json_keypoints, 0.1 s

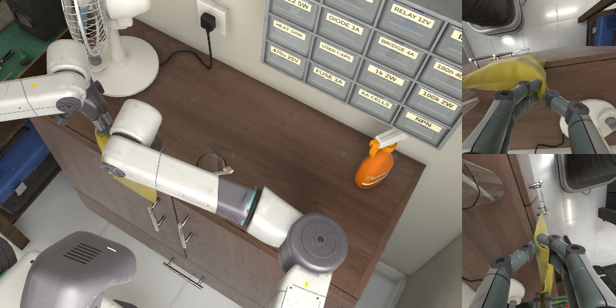R 456 218 925, 5 13 -99, -98 21 -3, 0, tips 0 -7 146, 12 5 147, -12 4 148. L 489 372 930, 4 -4 -100, 21 98 -4, 0, tips 0 8 146, 12 -5 148, -12 -5 147. Camera 118 -215 1950, 41 25 -88, 53 -85 1
{"right": {"points": [449.7, 202.4, 1044.0, 465.9, 215.6, 925.4, 446.4, 219.7, 924.9], "thumb": [0.0, -7.4, 146.4], "index": [11.5, 4.8, 147.2], "middle": [-11.5, 3.7, 148.1]}, "left": {"points": [483.9, 377.2, 1049.5, 490.6, 381.7, 929.4, 486.4, 362.1, 930.1], "thumb": [0.0, 7.5, 146.2], "index": [11.5, -4.6, 148.3], "middle": [-11.5, -5.1, 147.4]}}

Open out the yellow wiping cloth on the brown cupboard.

{"right": {"points": [482.2, 194.3, 1011.3, 501.5, 207.4, 893.1, 482.0, 211.5, 892.1], "thumb": [0.0, 4.4, 141.1], "index": [11.5, -4.2, 143.1], "middle": [-11.5, -6.8, 143.4]}, "left": {"points": [510.6, 372.5, 1016.1, 526.1, 375.2, 896.7, 521.9, 355.7, 897.4], "thumb": [0.0, -1.7, 142.0], "index": [11.5, 4.7, 144.6], "middle": [-11.5, 1.2, 144.3]}}
